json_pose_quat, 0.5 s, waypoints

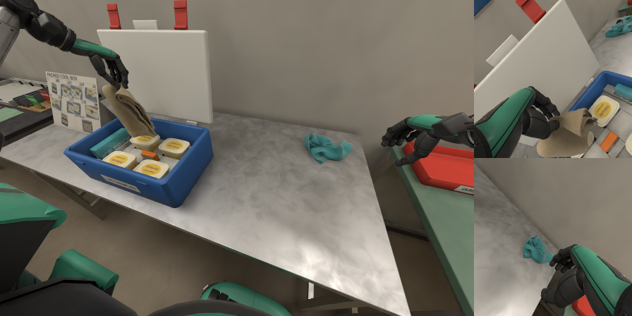R 530 -236 1051, 17 4 -98, 95 26 18, 47, tips 15 16 124, 21 78 125, 4 77 125, -12 78 122, -28 80 109. L 498 588 1147, 4 -1 -100, -95 30 -4, 4, tips 13 -37 124, 21 -56 126, 4 -56 126, -13 -49 122, -27 -50 109. Base. Head 20 40. Camera 119 29 1334, 66 26 -70, 34 -94 -3
{"right": {"position": [0.530, -0.236, 1.051], "rotation": [0.054, 0.605, 0.791, 0.070], "gripper": 0.047, "thumb": [0.015, 0.016, 0.124], "index": [0.021, 0.078, 0.125], "middle": [0.004, 0.077, 0.125], "ring": [-0.012, 0.078, 0.122], "little": [-0.028, 0.080, 0.109]}, "left": {"position": [0.498, 0.588, 1.147], "rotation": [0.011, -0.592, 0.805, -0.017], "gripper": 0.004, "thumb": [0.013, -0.037, 0.124], "index": [0.021, -0.056, 0.126], "middle": [0.004, -0.056, 0.126], "ring": [-0.013, -0.049, 0.122], "little": [-0.027, -0.050, 0.109]}, "base": [0.000, 0.000, 0.000], "head": [0.351, 0.697]}

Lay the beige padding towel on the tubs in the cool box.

{"right": {"position": [0.531, -0.237, 1.051], "thumb": [0.015, 0.015, 0.125], "ring": [-0.013, 0.078, 0.122]}, "left": {"position": [0.530, 0.631, 1.112], "rotation": [0.046, -0.718, 0.693, -0.049], "gripper": 0.000, "thumb": [0.017, -0.061, 0.115], "index": [0.020, -0.042, 0.120], "middle": [0.005, -0.048, 0.122]}}
